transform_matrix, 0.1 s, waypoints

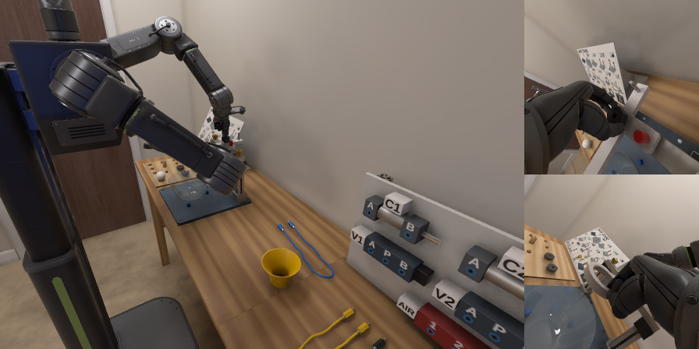R 343 122 219, 34 33 -88, 63 62 47, 0, tips 18 37 68, 15 41 105, 5 37 62, -9 34 56, -19 32 50. L 517 147 250, 0 0 -100, -41 -91 0, 27, tips 13 -20 104, 19 -60 105, 5 -59 105, -8 -35 48, -18 -33 44. Base. Camera 59 -813 590, 50 75 -44, 83 -55 2
right matrix: -0.698 0.632 0.337 0.343 0.716 0.617 0.326 0.122 -0.002 0.469 -0.883 0.219; gripper: 0.000; thumb: 0.018 0.037 0.068; index: 0.015 0.041 0.105; middle: 0.005 0.037 0.062; ring: -0.009 0.034 0.056; little: -0.019 0.032 0.050
left matrix: 0.913 -0.409 0.000 0.517 -0.409 -0.913 0.004 0.147 -0.002 -0.004 -1.000 0.250; gripper: 0.027; thumb: 0.013 -0.020 0.104; index: 0.019 -0.060 0.105; middle: 0.005 -0.059 0.105; ring: -0.008 -0.035 0.048; little: -0.018 -0.033 0.044
base: 0.000 0.000 0.000

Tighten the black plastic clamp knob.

right matrix: -0.697 0.632 0.337 0.344 0.717 0.617 0.325 0.122 -0.003 0.468 -0.883 0.219; thumb: 0.018 0.038 0.067; index: 0.015 0.040 0.105; little: -0.019 0.032 0.051
left matrix: 0.439 -0.899 -0.004 0.517 -0.899 -0.439 -0.002 0.147 0.000 0.004 -1.000 0.250; gripper: 0.012; thumb: 0.016 -0.055 0.089; index: 0.018 -0.042 0.100; middle: 0.004 -0.043 0.098; ring: -0.008 -0.034 0.049; little: -0.017 -0.033 0.044
base: -0.001 0.000 0.001
